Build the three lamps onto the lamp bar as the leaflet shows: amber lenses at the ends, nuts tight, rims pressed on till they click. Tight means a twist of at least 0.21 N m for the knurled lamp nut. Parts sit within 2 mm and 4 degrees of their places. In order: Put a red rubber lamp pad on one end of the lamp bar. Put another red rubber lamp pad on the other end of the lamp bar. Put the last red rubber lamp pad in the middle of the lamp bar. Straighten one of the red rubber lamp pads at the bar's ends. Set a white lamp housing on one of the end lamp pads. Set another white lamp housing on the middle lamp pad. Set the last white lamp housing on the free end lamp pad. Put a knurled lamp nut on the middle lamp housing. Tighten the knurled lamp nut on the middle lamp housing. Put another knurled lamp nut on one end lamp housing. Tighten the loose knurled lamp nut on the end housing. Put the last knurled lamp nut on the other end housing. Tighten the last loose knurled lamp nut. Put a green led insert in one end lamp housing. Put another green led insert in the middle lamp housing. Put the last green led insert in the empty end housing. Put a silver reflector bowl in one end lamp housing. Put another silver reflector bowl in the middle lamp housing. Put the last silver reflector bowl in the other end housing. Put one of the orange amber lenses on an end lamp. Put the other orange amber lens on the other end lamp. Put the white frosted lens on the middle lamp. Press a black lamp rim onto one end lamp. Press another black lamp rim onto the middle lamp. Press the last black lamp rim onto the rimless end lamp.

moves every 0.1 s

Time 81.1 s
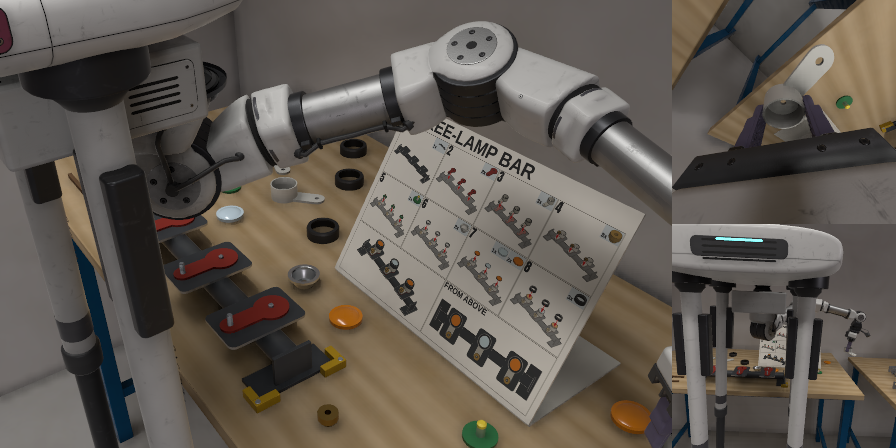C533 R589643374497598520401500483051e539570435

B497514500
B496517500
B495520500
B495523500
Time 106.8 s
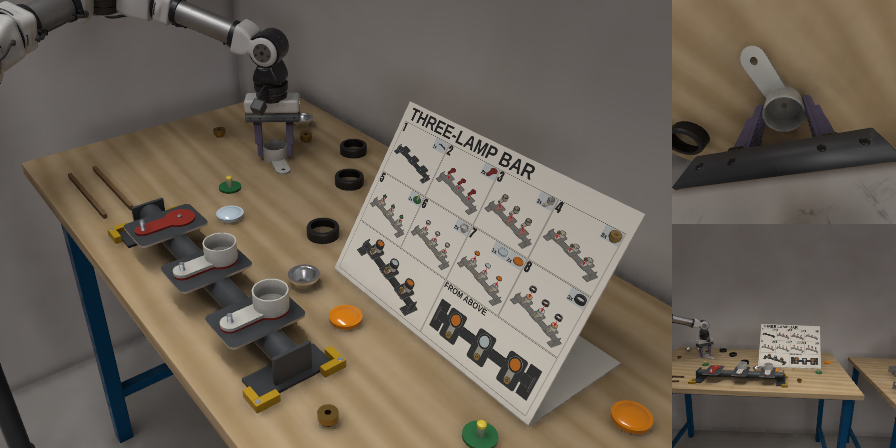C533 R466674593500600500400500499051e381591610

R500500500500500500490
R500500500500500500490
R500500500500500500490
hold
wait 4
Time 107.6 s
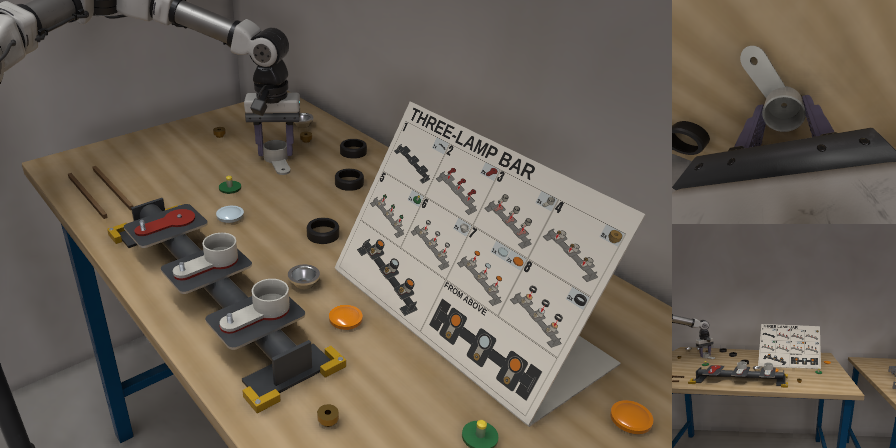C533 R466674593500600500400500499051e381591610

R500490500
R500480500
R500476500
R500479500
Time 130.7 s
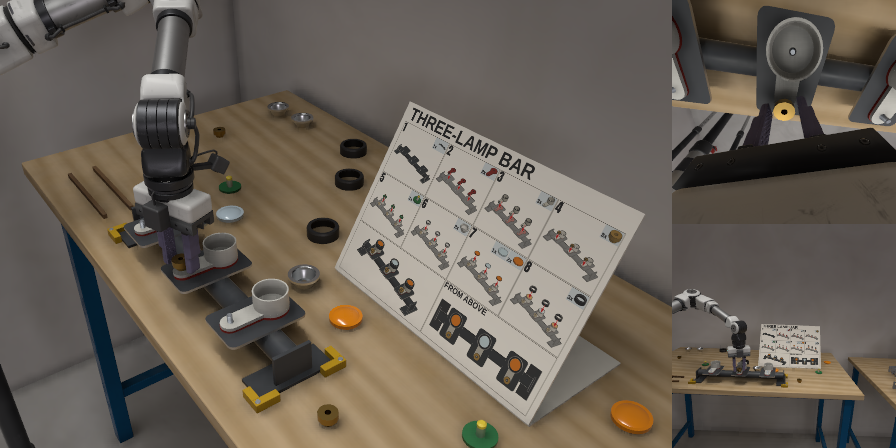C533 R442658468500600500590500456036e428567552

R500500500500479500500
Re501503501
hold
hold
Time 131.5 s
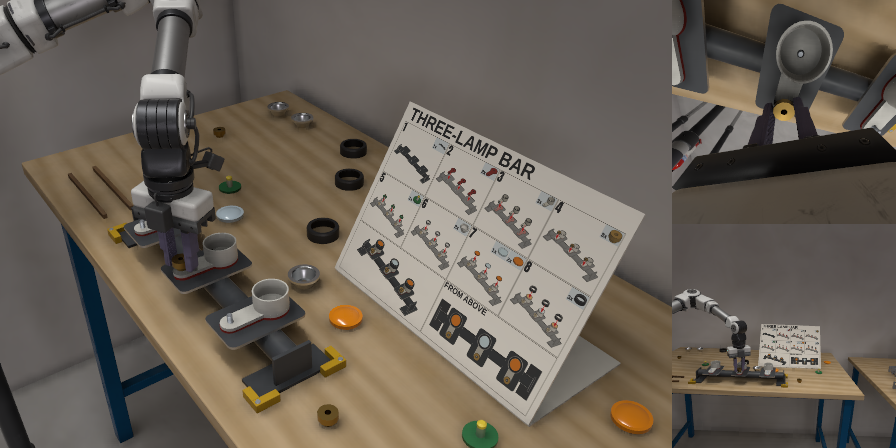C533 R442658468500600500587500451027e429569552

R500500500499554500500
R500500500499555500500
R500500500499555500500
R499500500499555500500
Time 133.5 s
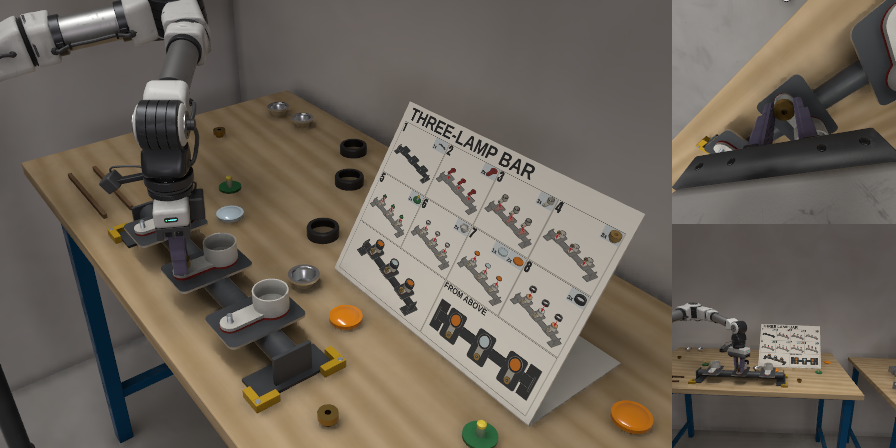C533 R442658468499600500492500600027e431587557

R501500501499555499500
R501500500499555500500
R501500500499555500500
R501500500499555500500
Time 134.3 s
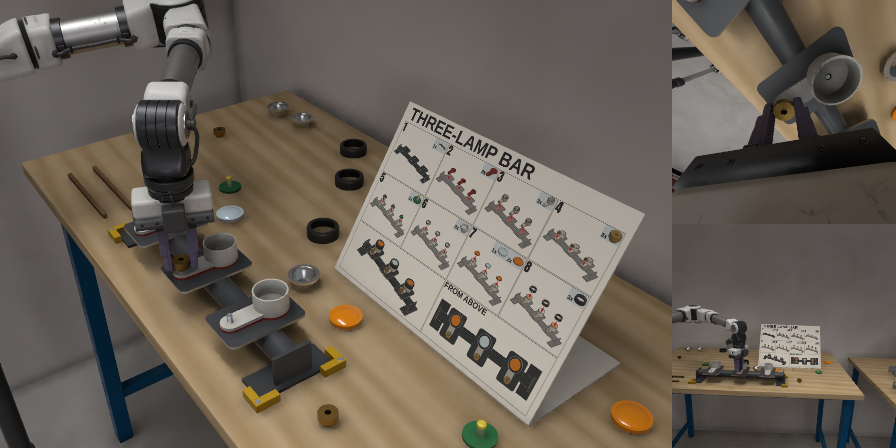C533 R442658468500600500597500523027e432590558

R500499500500501500500
R500499500500500500500
R500499500500499500514
R501499500500499500509
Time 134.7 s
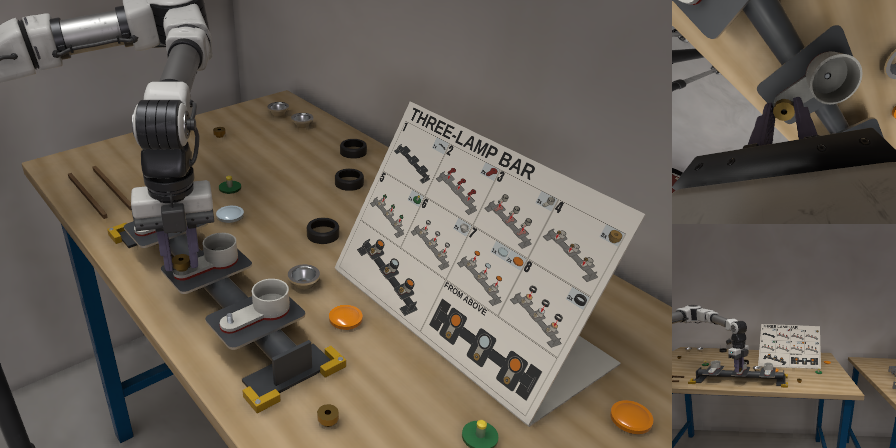C533 R442658468500600500597500523027e432590558

R501499500500500500500
hold
hold
hold
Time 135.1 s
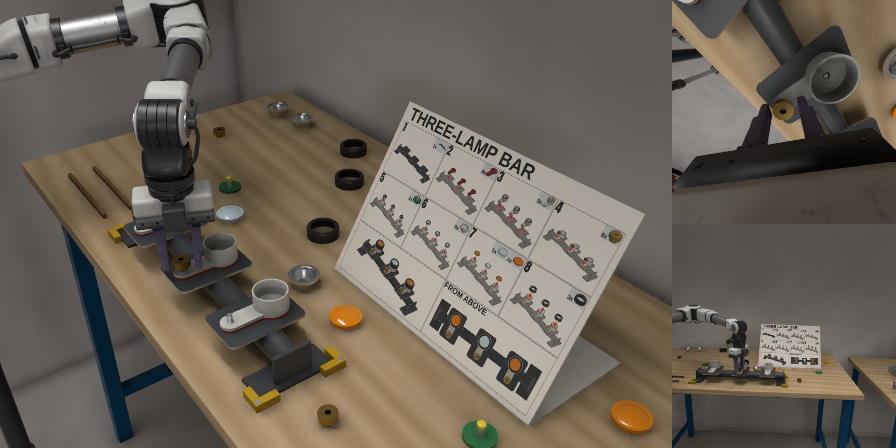C533 R442658468500600500597500523036e432589558

hold
hold
R499501500500488500500
R499501500500466500500
R500500500500451500500
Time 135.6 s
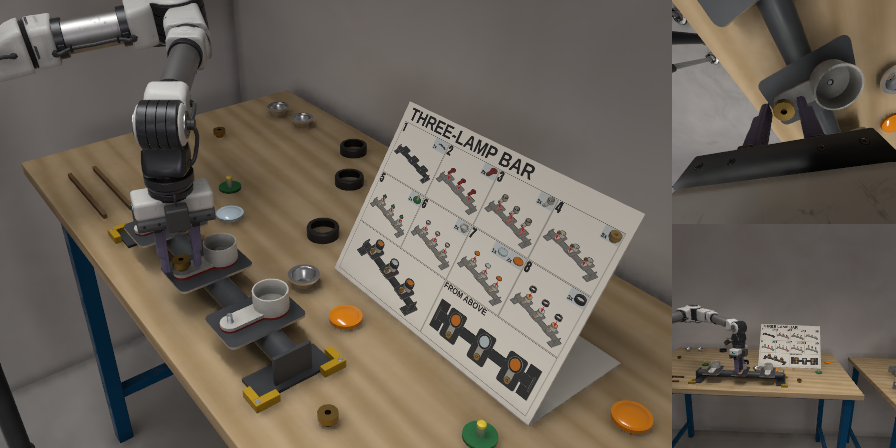C533 R442658468500600500585500553036e431588558

R500499500500446500500
R500500500501445501500
R500500500501445501500
R500500500500445500500
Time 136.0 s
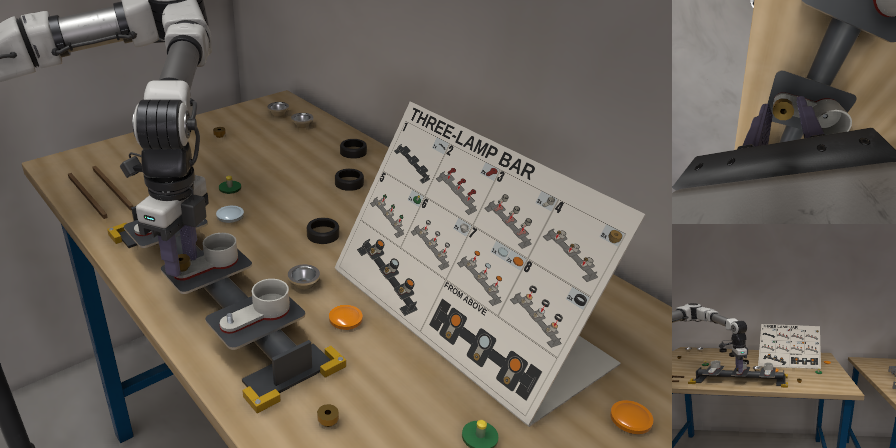C533 R442658468500600500528500596036e431587557

R500500500500446500500
R500500500500446500500
R500500500500445500500
R500500500500445500500
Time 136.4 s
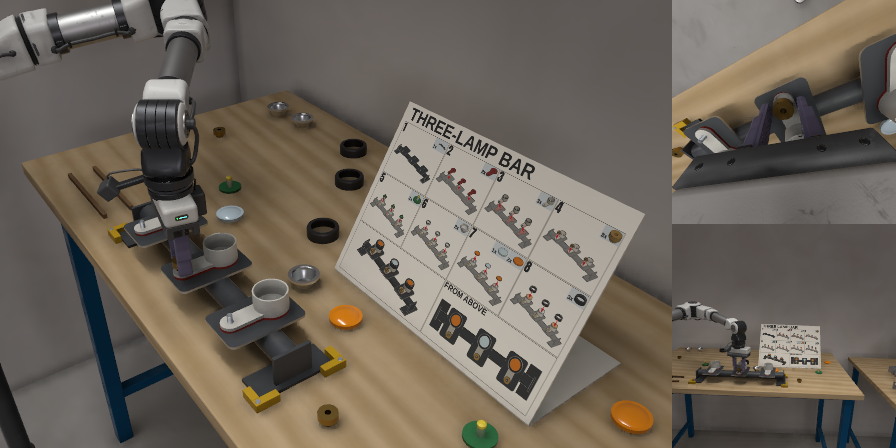C533 R442658468500600500449500586036e431584557

R500500500501445501500e500498499
R500500500501446501500
R500500500500446500500
R500500500500445500500
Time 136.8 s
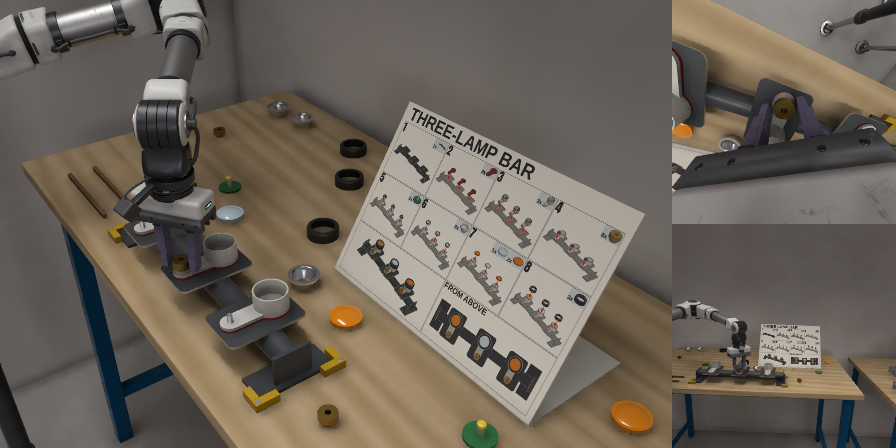C533 R442658468500600500402500521036e431582557

R500500500500445500500
R500500500501446500500
R500500500501446500500
R500500499500445500500
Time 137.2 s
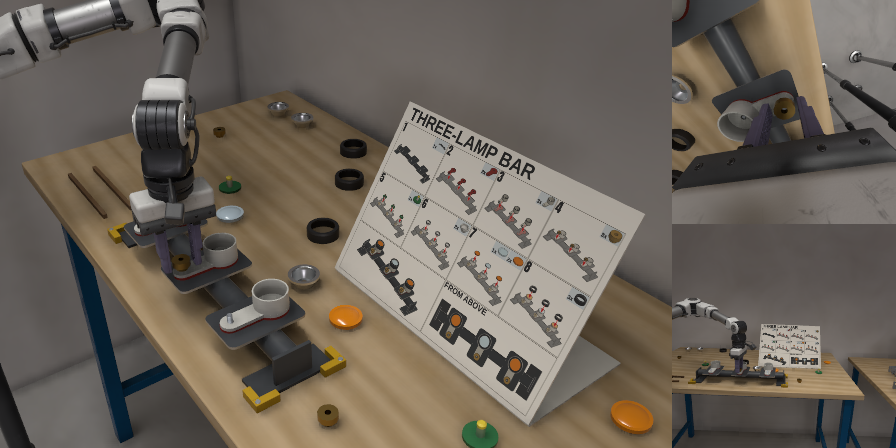C533 R442658468500600500418500443036e431579556

R500500500500445500500
R500500501500445500500
R500500500500446500500
R500500500501446500500
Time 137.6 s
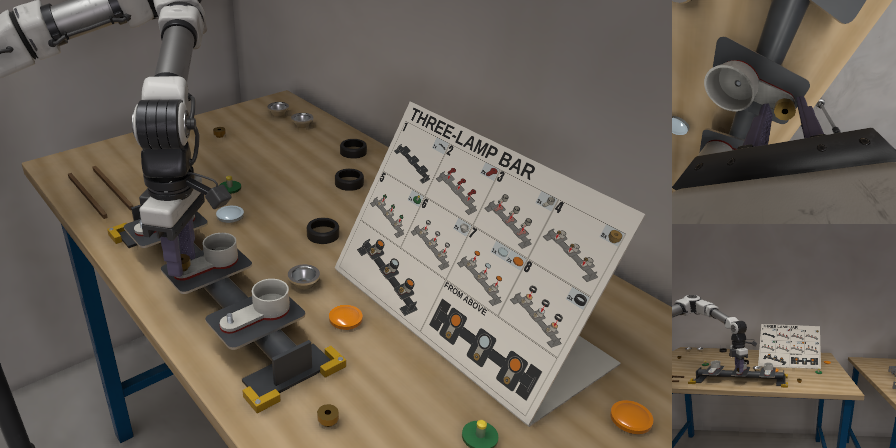C533 R442658468500600500486500401036e430575555

R500500500501445501500e499493498
R500500500500445500500
R500500500500445500500
R499500500501446500500
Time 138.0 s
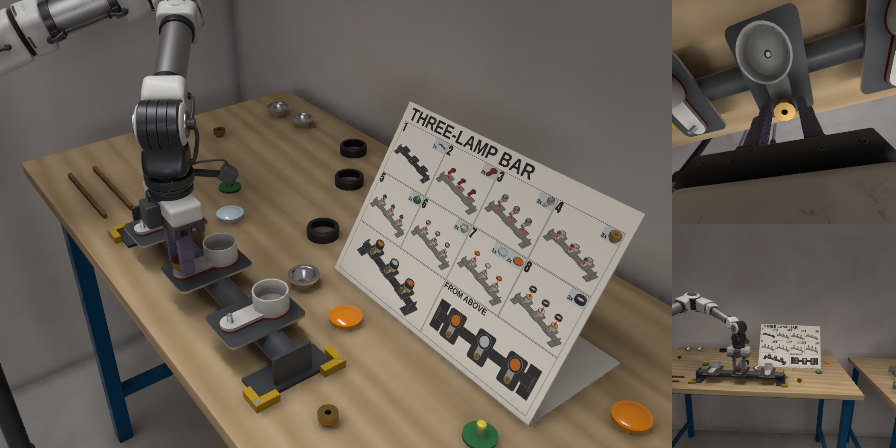C533 R442658468500600500563500423036e429571553

R500500500501446500500
R500500500500458500464
R500500500500479500500
hold
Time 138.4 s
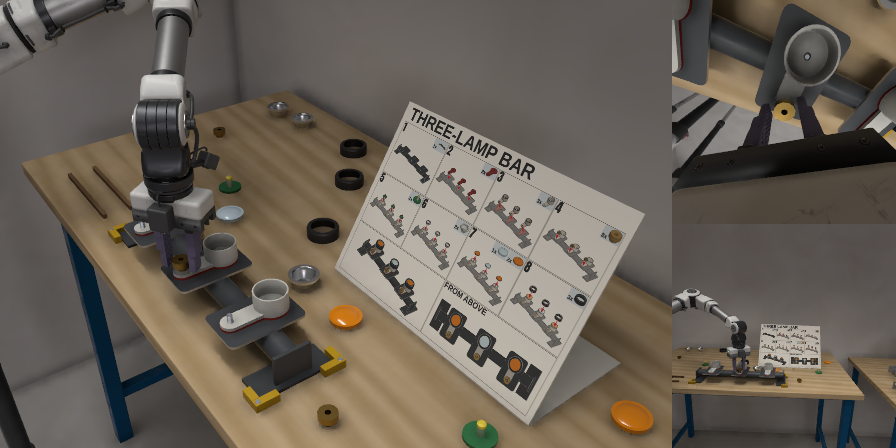C533 R442658468500600500596500471028e428567552

hold
hold
hold
R500500500500512500500
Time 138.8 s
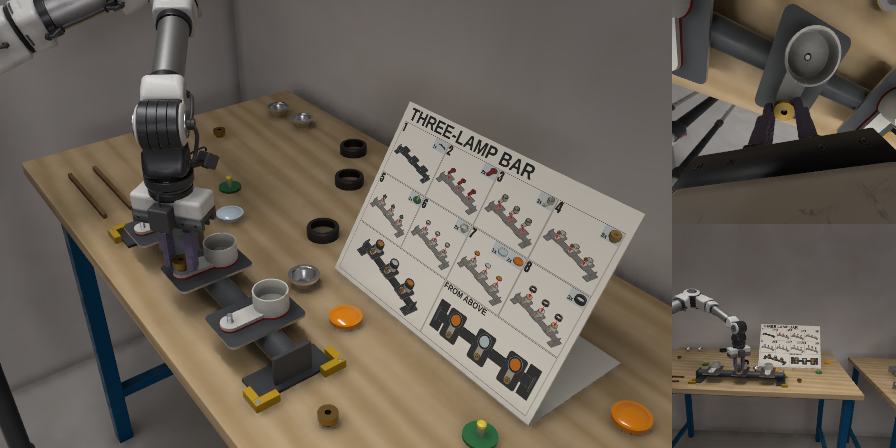C533 R442658468500600500595500469027e428568552

R500500500500534500500
R500500500499550500500
R500500500499554500500
R500500500500554500500
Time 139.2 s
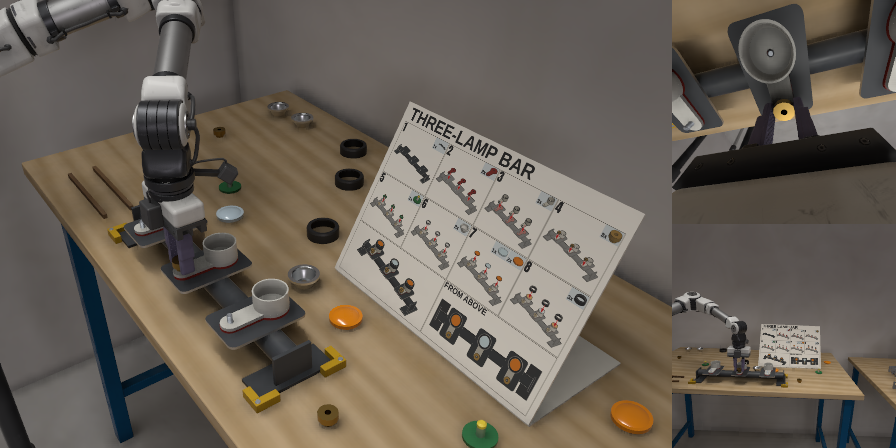C533 R442658468500600500551500414027e429572553

R499500500499555500500
R499500500499555500500
R499500500499555500500
R499500501499555500500
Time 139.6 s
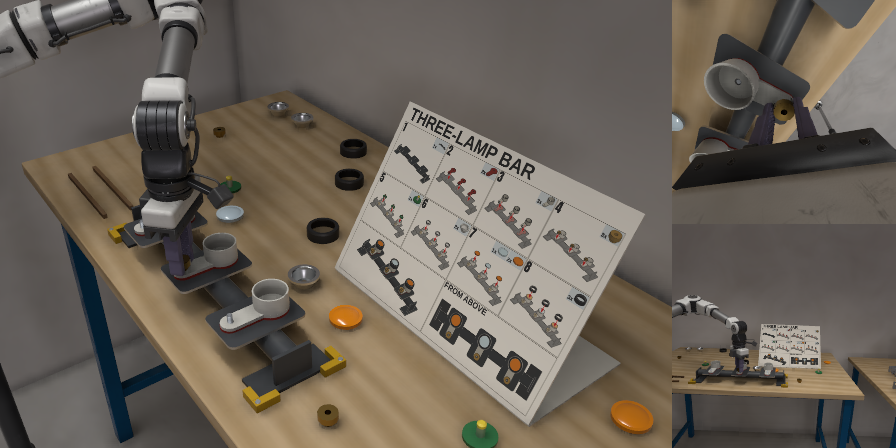C533 R442659468500600500471500404027e430576555

R499500501499555500500
R499500501500554500500
R499500501500554500500
R500500501500555500500
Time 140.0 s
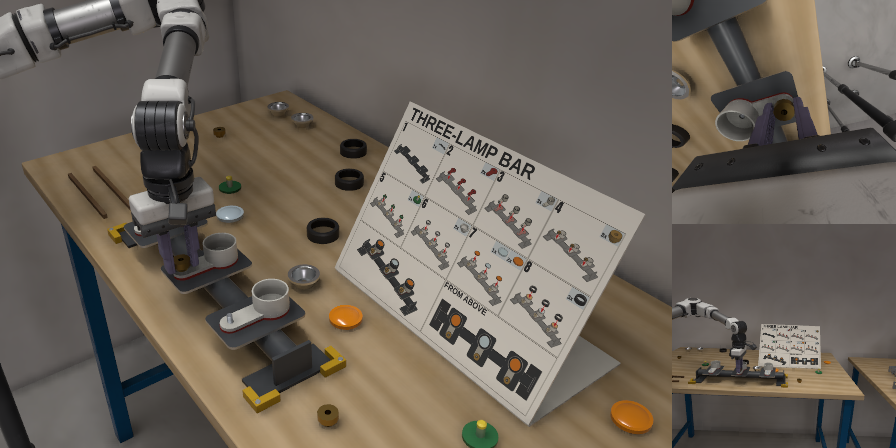C533 R442659468500600500410501456027e431580556

R500500501500555500500
R500500501500555500500
R500500501500554500500
R500500501499554500500
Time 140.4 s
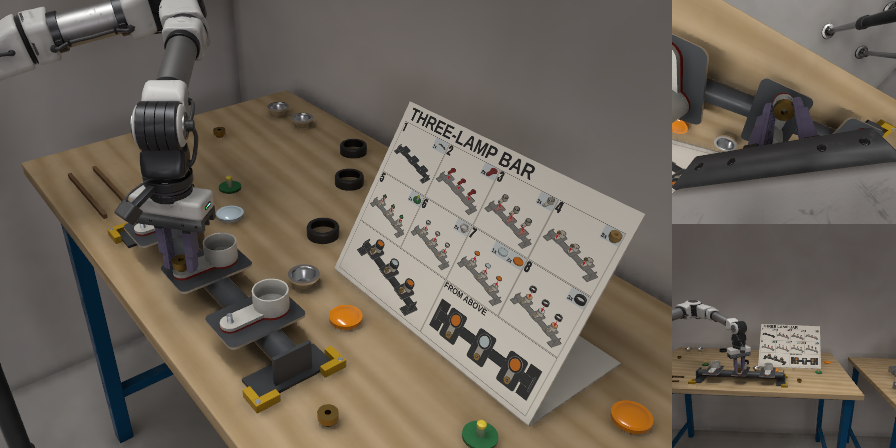C533 R442659468500600500406500535027e431583556

R500500501499555500500
R501500501500555500500
R501500501500555500500
R501500501500554500500
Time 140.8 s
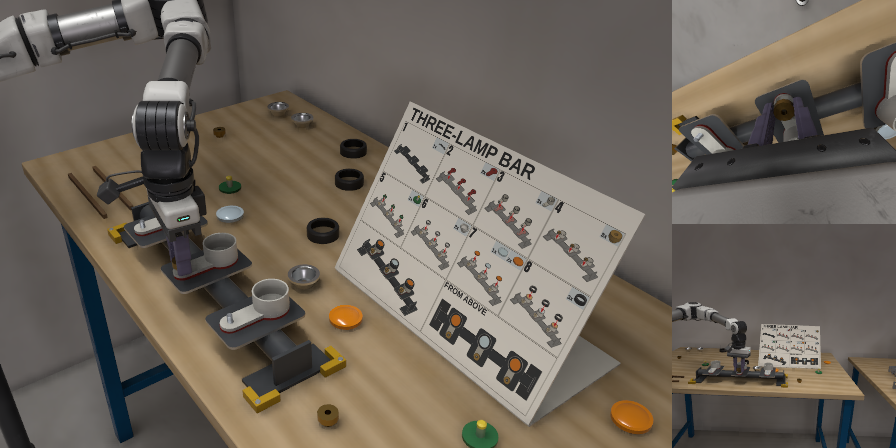C533 R442659468499600500463500593027e431586557

R501500501500554499500
R501500501499555499500
R501500501499555500500
R501500500499555500500
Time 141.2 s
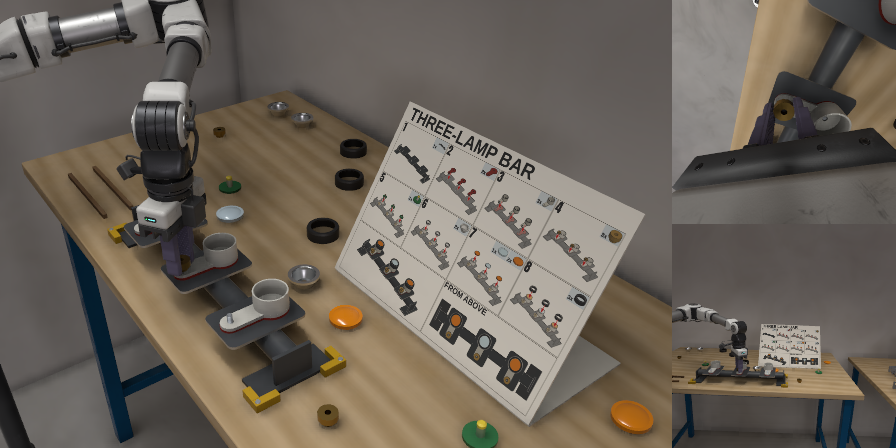C533 R442659468500600500543500590027e431588557

R501500500499554500500
R501500500499554500500
R501500500499555500500
R501500500499543500500
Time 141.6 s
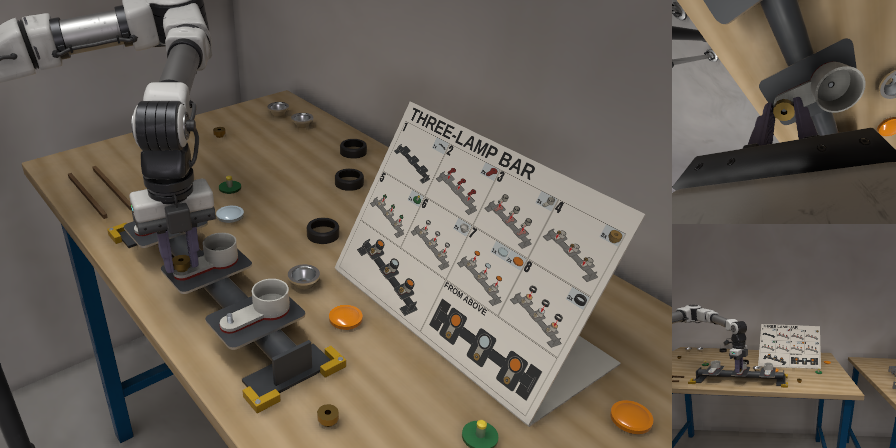C533 R442659468500600500595500532027e432589558

R501500500499520500500
R501500500500505500500
hold
hold
R500500500500499500515
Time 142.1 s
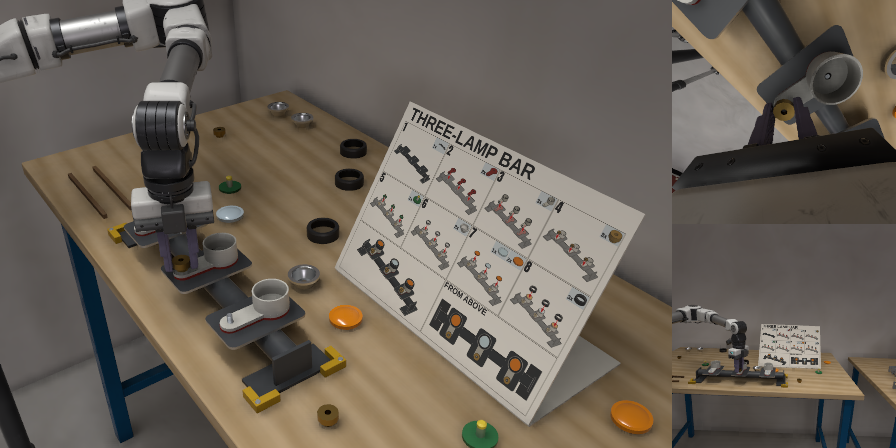C533 R442659468500600500597500522027e432590558

R500500500500499500509
hold
hold
hold
hold
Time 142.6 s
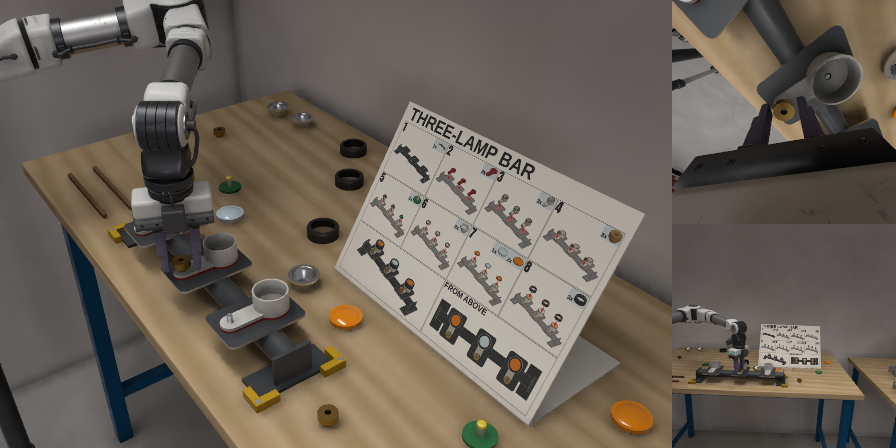C533 R442659468500600500597500523036e432590558

R500500500500488500500
R500500500500466500500
R500500500500451500500
R500500500500446500500
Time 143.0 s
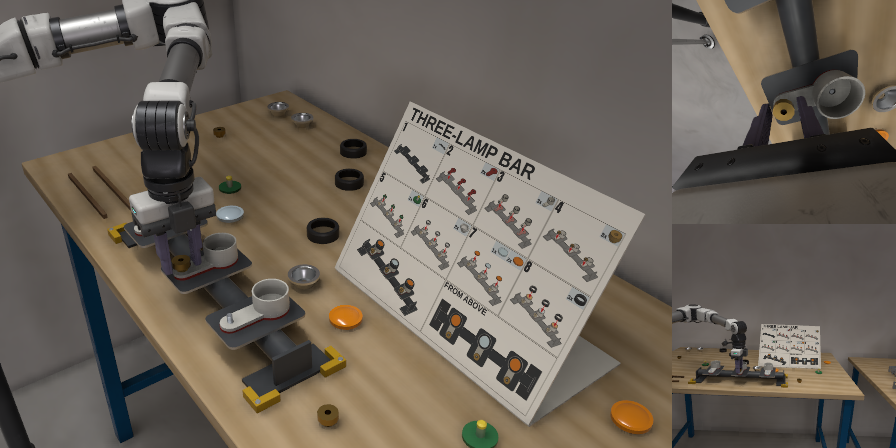C533 R442659468500600500579500562036e431589558

R500500500500445501500
R500500500500445501500
R500500500501446500500
R500500500501446500500
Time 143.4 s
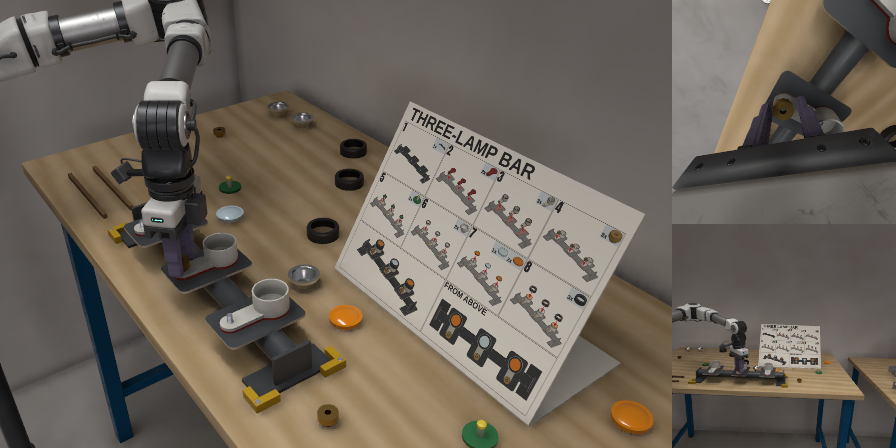C533 R442659468500600500508500600036e431586557

R500500500500445500500
R500500500500445500500
R500500500500446500500e500499500
R500500500500446500500
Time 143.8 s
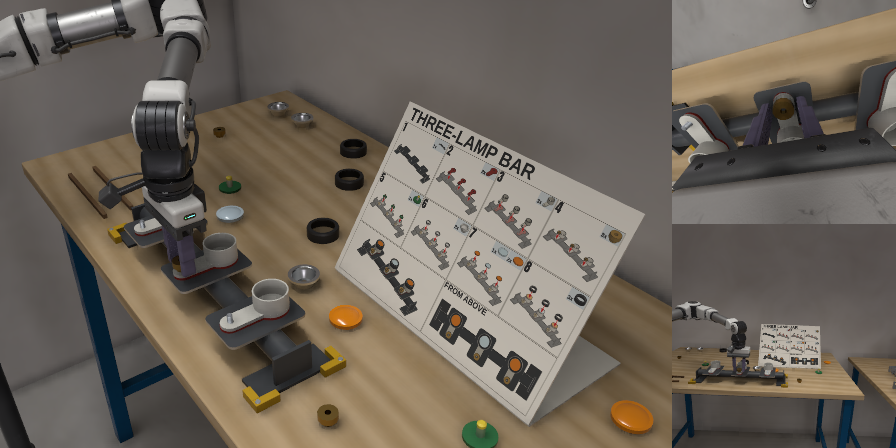C533 R442659468500600500433500574036e431585557

R500500500500445501500
R500500500500445501500
R500500500501445500500
R500500500501446500500
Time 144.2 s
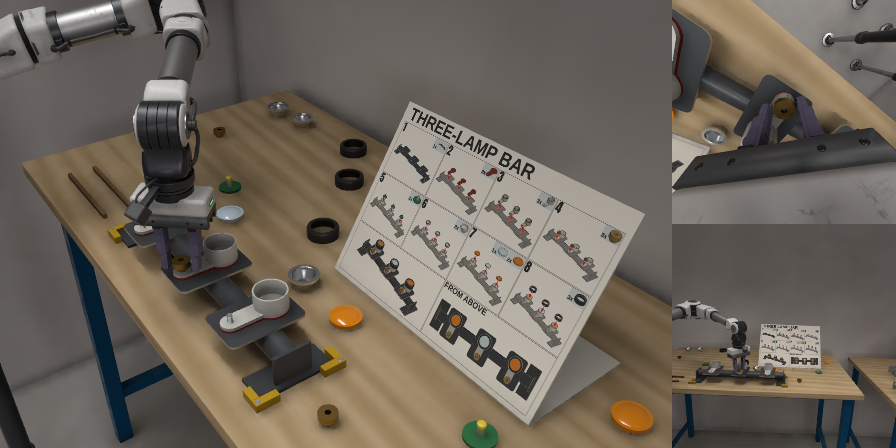C533 R442659469500600500400500500036e431582556

R500500499500446500500
R500500500500445500500
R500500500500445500500
R500500500500446500500
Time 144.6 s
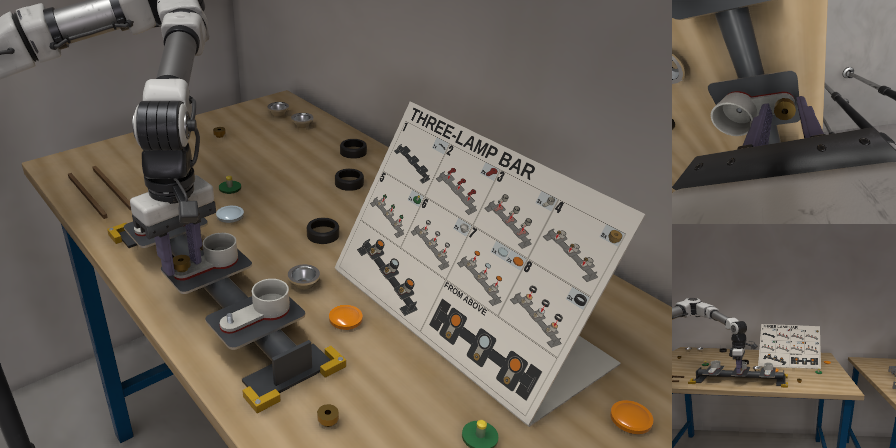C533 R442659468500600500432500427036e431579556

R499500500501446500500
R500499500501445500500
R500499500500445500500
R500500501500445500500
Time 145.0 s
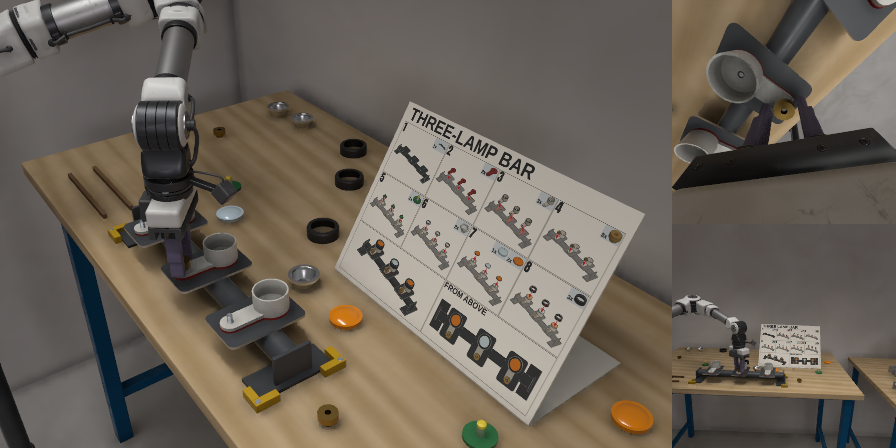C533 R442659468500600500507500400036e430575555

R500501501500445501500
R500500500500446501500
R500500500501446500500
R500500500501445500500
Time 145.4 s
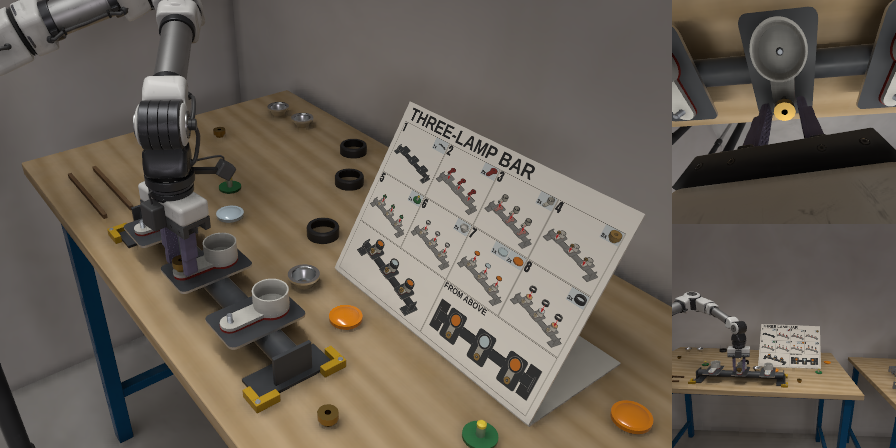C533 R442659469500600500578500437036e429571553

R500500500501458500464e499494497
R500500499500480500500
hold
hold
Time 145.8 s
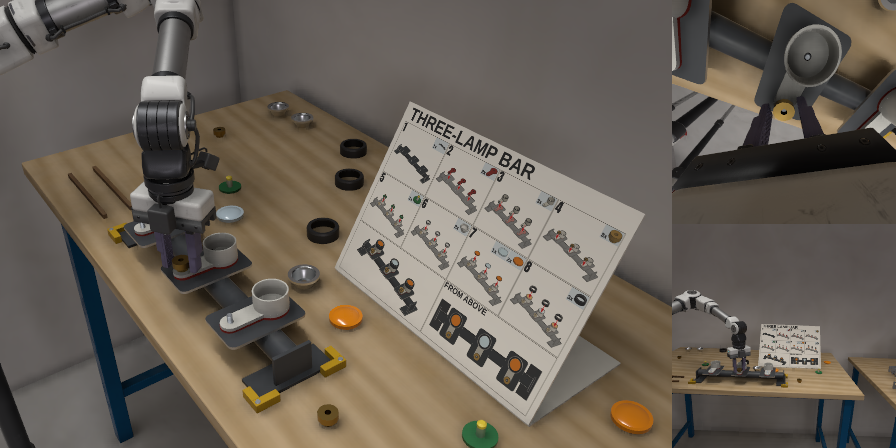C533 R442659468500600500596500471035e429569552

R500500500500500500500
hold
R500500500500512500500
R500500500500534500500
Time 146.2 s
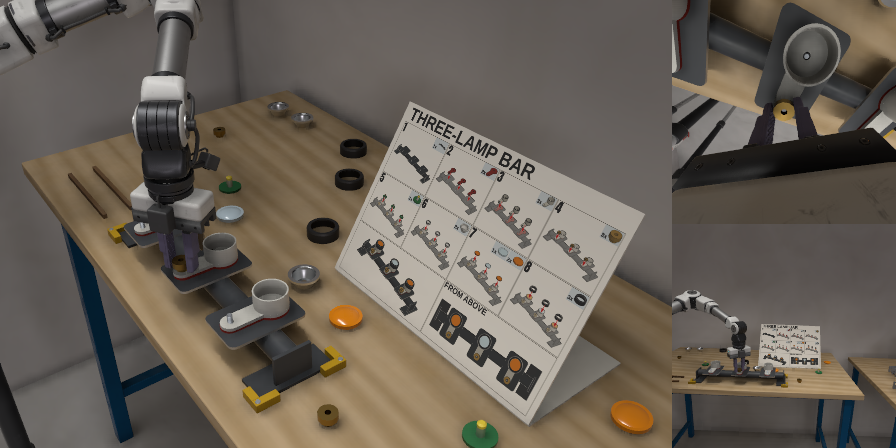C533 R442659468500600500593500464027e429570553

R500500500500549500500
R500500500499554500500
R500500500499555500500
R500500500499555500500
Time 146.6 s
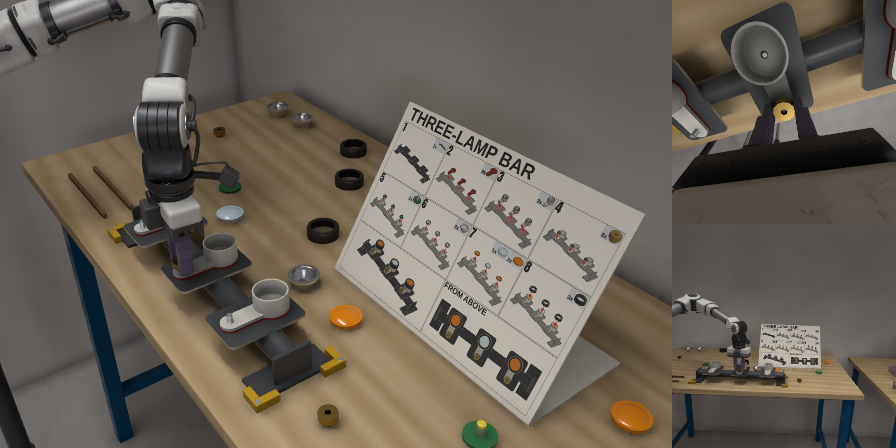C533 R442659468500600500542501409027e430574554

R500500500499555500500
R500500500499554500500
R500500501499554500500
R500500501499555500500
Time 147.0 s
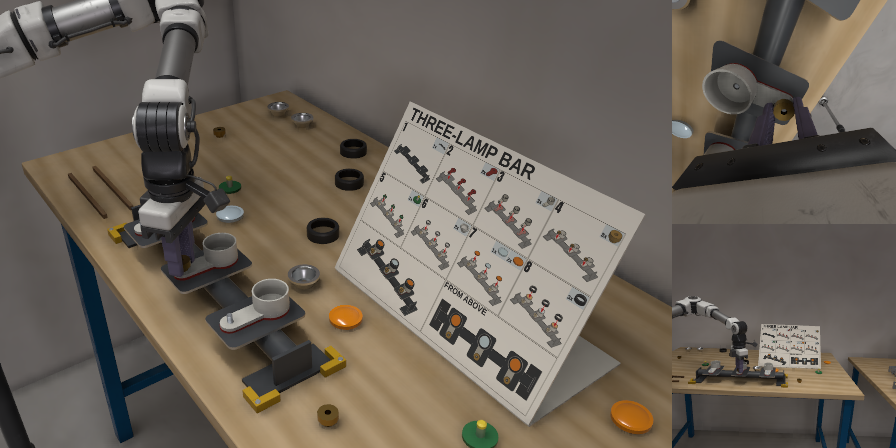C533 R442659468500600501453501412027e431579555

R500500501499555500500
R500500501499555500500
R500500501499554500500
R500500501499554500500
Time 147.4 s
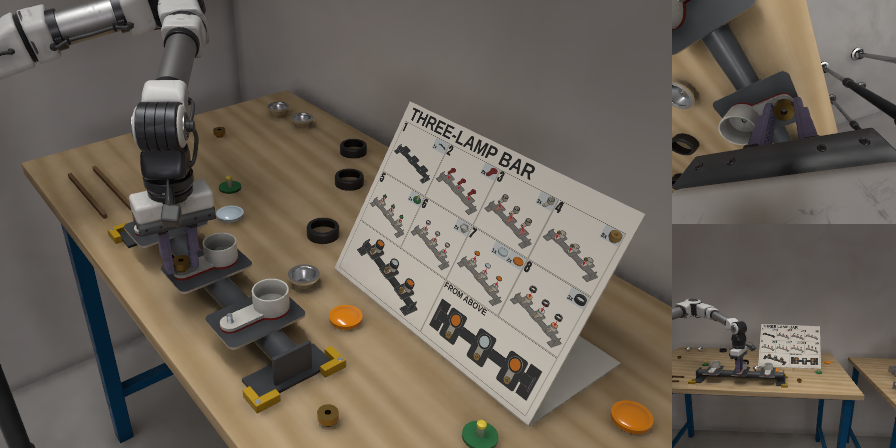C533 R442659468501600500406501465027e431581556

R500500501500555500500
R500500501500555500500
R500500501500555500500
R500500501500554500500
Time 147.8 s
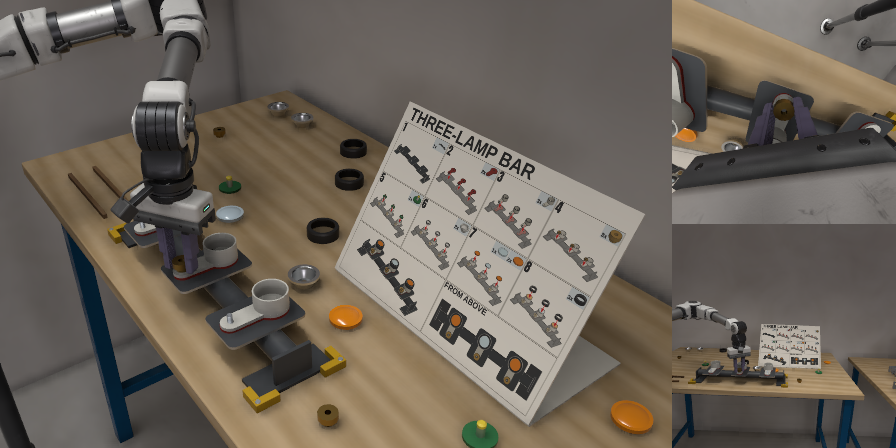C533 R442659468500600500411500545027e431584557

R501500501500554500500
R501500501500555500500
R501500501499555500500
R501500501499554500500
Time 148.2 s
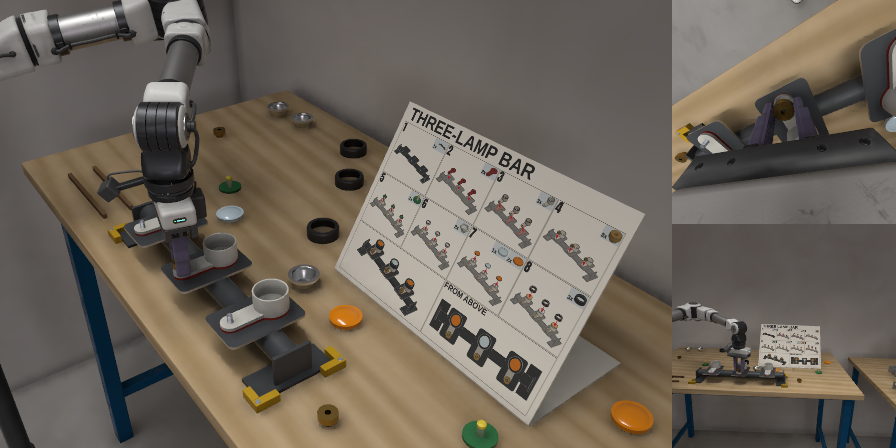C533 R442659468499600500472500596027e431586557

R501500501499554499500
R501500501499555499500
R501500500499555499500
R501500500499555500500
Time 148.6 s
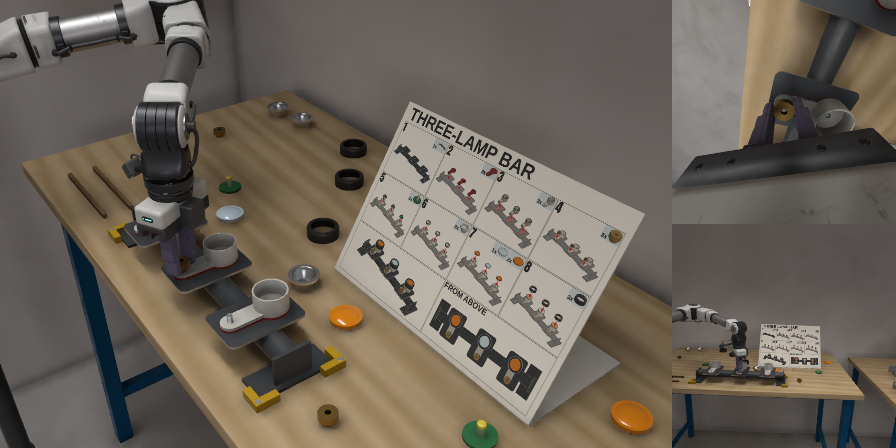C533 R442659468500600500551500586027e432588557

R501500500499555500500
R501500500499554500500
R501500500499542500500
R501500500500521500500
